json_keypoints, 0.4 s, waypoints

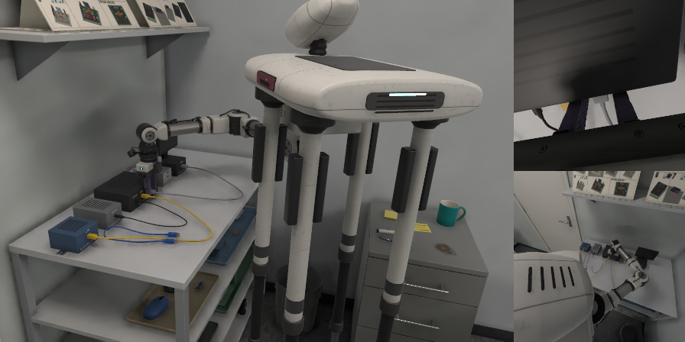R 522 473 43, 0 -2 -100, 85 -53 1, 32. Base. Camera -950 537 686, 89 -29 -36, -30 -95 4
{"arm": {"points": [521.7, 474.7, 163.1, 499.7, 486.6, 42.9, 543.6, 459.0, 43.3]}, "base": [0.0, 0.0, 0.000]}

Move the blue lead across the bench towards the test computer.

{"arm": {"points": [517.2, 469.4, 190.6, 495.0, 481.1, 70.4, 538.9, 453.3, 70.8]}, "base": [-0.2, 0.1, 0.000]}
